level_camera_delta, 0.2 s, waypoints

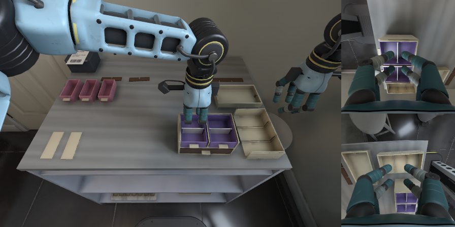R 335 361 308, -1 100 0, -4 0 -100, 24, tips 19 -20 131, 19 20 131, -19 20 131, -19 -20 131. L 63 378 278, 1 100 0, 1 0 100, 13, tips 19 14 130, 19 -16 130, -19 -15 130, -19 15 130. Base. Head 0 53. Camera 528, 0 80 60, 100 0 0

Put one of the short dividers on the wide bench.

R500500500500501500499t500499500i500501499m500500500r500500500 L509519499501500498492t500499500i500503499m500503499r500497499 B501499500 E499500
